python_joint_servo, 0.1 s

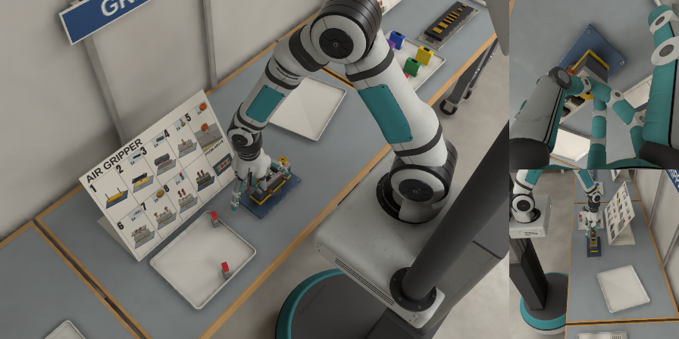R joints -17 31 126 -9 28 38, 435 100 111, -6 -9 -99, 97 -23 -3, 2, tips 0 -10 142, 89 -29 145, 6 -2 137, 3 10 141, -89 -29 145. Torso joints 830. Base. Camera -55 656 1217, 38 -44 -81, -74 -67 1
arm.servo_j([-0.298, 0.535, 2.206, -0.150, 0.487, 0.666])
arm.gripper.move(0.002)
arm.move_thumb(0.000, -0.010, 0.142)
arm.move_index(0.089, -0.029, 0.145)
arm.move_middle(0.006, -0.002, 0.137)
arm.move_ring(0.003, 0.010, 0.141)
arm.move_little(-0.089, -0.029, 0.145)
torso.move(0.830)
base.move(0.000, 0.000, 0.000)

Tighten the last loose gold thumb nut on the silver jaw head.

arm.servo_j([-0.289, 0.538, 2.208, -0.160, 0.486, 0.662])
arm.gripper.move(0.000)
arm.move_thumb(0.000, -0.003, 0.138)
arm.move_index(0.097, -0.032, 0.141)
arm.move_middle(0.004, 0.004, 0.140)
arm.move_ring(-0.001, 0.005, 0.140)
arm.move_little(-0.097, -0.031, 0.141)
